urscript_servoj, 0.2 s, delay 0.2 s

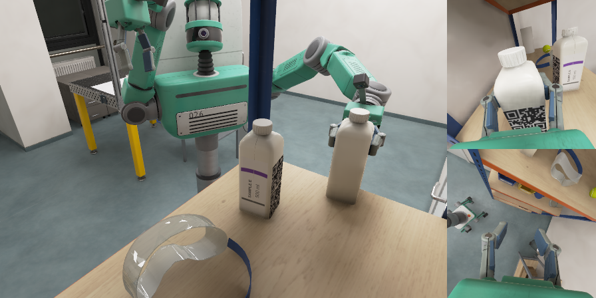R joints 170 -21 -33 75 33 -86 117, 485 -297 1605, 39 -1 -92, 58 -78 25, 52. L joints 126 6 33 52 70 -30 77, 789 29 1494, 62 -78 -5, -78 -62 0, 56. Torso joints 493. Base. Camera 1156 -370 1765, -81 32 -49, 38 93 -2
servoj([2.9704, -0.3628, -0.5837, 1.3005, 0.5743, -1.5005, 2.0476]) # right
rq_move(141) # right
servoj([2.1948, 0.1053, 0.5828, 0.9162, 1.2154, -0.5240, 1.3412]) # left
rq_move(131) # left
set_torso([0.493])
set_base([0.000, 0.000, 0.0000])

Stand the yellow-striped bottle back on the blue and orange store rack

servoj([2.1963, 0.1070, 0.5828, 0.9190, 1.2153, -0.5243, 1.3406]) # left
rq_move(76) # left
set_base([0.000, 0.000, -0.0001])
